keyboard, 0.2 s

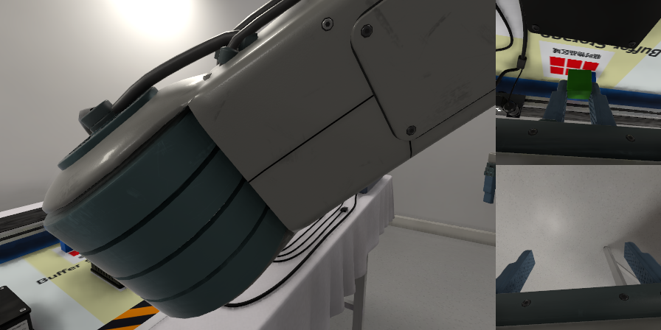R 691 259 730, 0 100 0, -99 0 -16, 110. L -310 216 537, -53 79 31, -50 0 -86, 24. Camera 289, -1 20 98, 100 3 0

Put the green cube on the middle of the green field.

L> r1 x10
